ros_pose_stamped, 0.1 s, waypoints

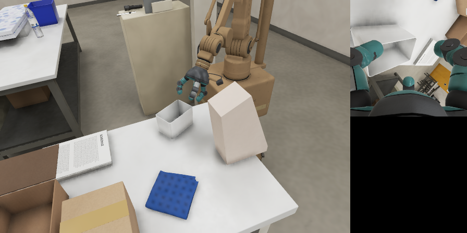R 309 -403 196, 30 -57 -77, 6 -79 61, 80, tips 0 -50 119, 44 25 119, -44 25 119. Camera 1043 -677 737, -74 20 -64, 33 94 -9
pose: {position: {x: 0.3092, y: -0.4033, z: 0.1961}, orientation: {x: 0.937, y: 0.075, z: 0.134, w: 0.315}}
gripper: {position: 0.0799}
thumb: {thumb_x: 0.0000, thumb_y: -0.0502, thumb_z: 0.1191}
index: {index_x: 0.0437, index_y: 0.0252, index_z: 0.1194}
middle: {middle_x: -0.0437, middle_y: 0.0252, middle_z: 0.1194}

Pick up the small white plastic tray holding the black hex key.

pose: {position: {x: 0.3080, y: -0.4067, z: 0.1910}, orientation: {x: 0.920, y: -0.048, z: 0.195, w: 0.336}}
gripper: {position: 0.0808}
thumb: {thumb_x: 0.0000, thumb_y: -0.0511, thumb_z: 0.1193}
index: {index_x: 0.0435, index_y: 0.0253, index_z: 0.1195}
middle: {middle_x: -0.0435, middle_y: 0.0253, middle_z: 0.1195}
